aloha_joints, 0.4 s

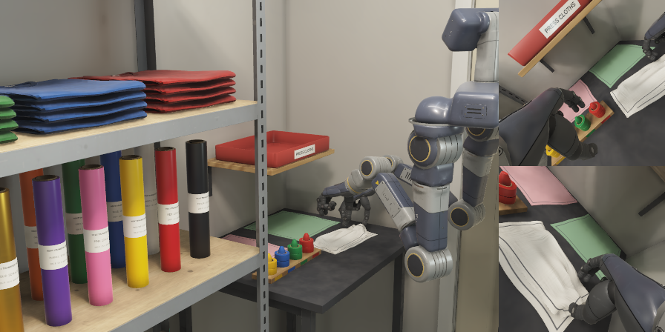R joints 20 15 -12 94 18 -75 -24, 516 -223 809, 1 0 -100, 96 29 1, 48, tips 14 16 124, 24 78 125, 6 78 125, -10 41 66, -21 39 60. L joints -20 4 -6 124 -12 -80 13, 433 73 914, 21 -3 -98, -96 16 -21, 68, tips 15 -5 124, 24 -88 125, 6 -88 125, -10 -40 67, -21 -39 60. Torso joints 573. Base. Camera -461 1659 1490, 59 -77 -22, -80 -61 -2
[-0.347, 0.066, -0.101, 2.170, -0.209, -1.402, 0.225, 0.71, 0.015, -0.005, 0.124, 0.024, -0.088, 0.125, 0.006, -0.088, 0.125, -0.010, -0.040, 0.067, -0.021, -0.039, 0.060, 0.349, 0.263, -0.203, 1.647, 0.319, -1.303, -0.419, 0.50, 0.014, 0.016, 0.124, 0.024, 0.078, 0.125, 0.006, 0.078, 0.125, -0.010, 0.041, 0.066, -0.021, 0.039, 0.060, 0.573, 0.000, 0.000, 0.000]

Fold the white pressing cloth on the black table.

[-0.347, 0.065, -0.101, 2.170, -0.209, -1.402, 0.225, 0.71, 0.015, -0.005, 0.124, 0.024, -0.089, 0.125, 0.006, -0.089, 0.126, -0.010, -0.040, 0.066, -0.021, -0.039, 0.059, 0.339, 0.208, -0.198, 1.590, 0.265, -1.176, -0.368, 0.50, 0.015, 0.015, 0.124, 0.023, 0.079, 0.125, 0.006, 0.079, 0.125, -0.010, 0.041, 0.066, -0.021, 0.039, 0.059, 0.573, 0.000, 0.000, 0.000]
